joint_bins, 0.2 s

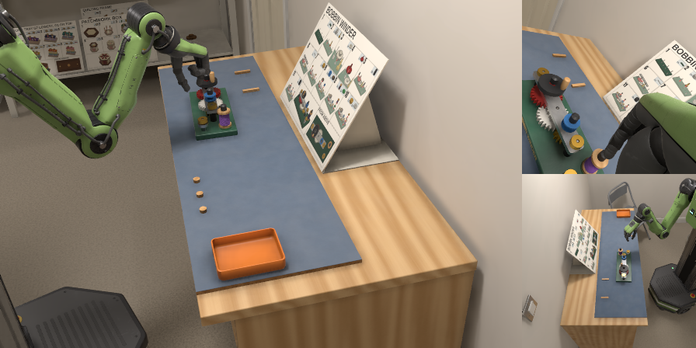R joints 25 -8 126 -113 -11, 508 -106 169, 3 0 -100, 98 21 3, 12, tips 15 28 124, 16 66 125, 6 44 74, -10 40 66. Torso joints 700. Base. Camera -22 -1356 780, 41 73 -55, 85 -53 -6

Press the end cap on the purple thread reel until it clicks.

123 126 140 127 126 30 128 128 128 128 128 128 128 128 128 128 128 128 128 128 128 128
